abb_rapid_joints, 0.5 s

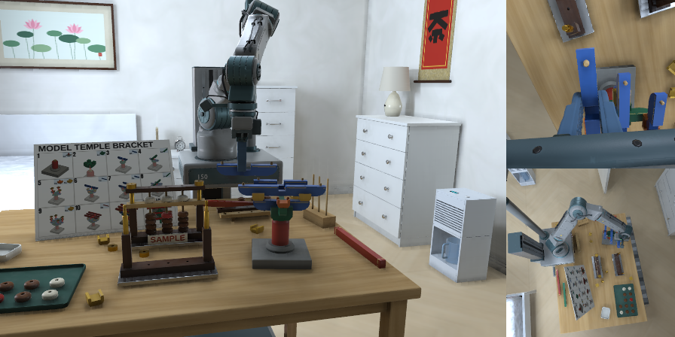R joints -30 36 -44 98 28 58 78, 579 -15 1022, 0 0 -100, -98 21 0, 17. Torso joints 561. Base. Camera 1556 -215 1217, -95 22 -20, 23 97 1
MoveAbsJ [-29.8,36.1,-44.0,97.8,28.4,58.1,78.1], vmax, fine, tool0;
g_MoveTo 17.5;
Set_torso [561.1];
Set_base [0.0,0.0,0.0];

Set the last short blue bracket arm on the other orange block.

MoveAbsJ [-34.5,41.3,-40.9,92.9,31.0,57.8,86.4], vmax, fine, tool0;
g_MoveTo 11.5;
